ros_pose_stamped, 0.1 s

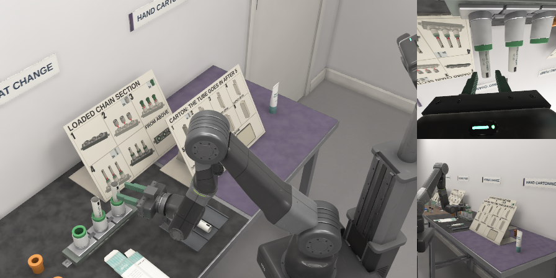R 516 -383 151, 73 -69 -2, 69 73 0, 40. Base. Camera 669 663 1307, -28 -69 -67, -93 37 2
pose: {position: {x: 0.5156, y: -0.3831, z: 0.1513}, orientation: {x: 0.265, y: 0.663, z: -0.259, w: 0.651}}
gripper: {position: 0.0400}
base: {forward: 0.0000, left: 0.0000, turn_left: 0.000}

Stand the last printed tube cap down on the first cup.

pose: {position: {x: 0.4992, y: -0.3679, z: 0.1589}, orientation: {x: 0.282, y: 0.691, z: -0.229, w: 0.625}}
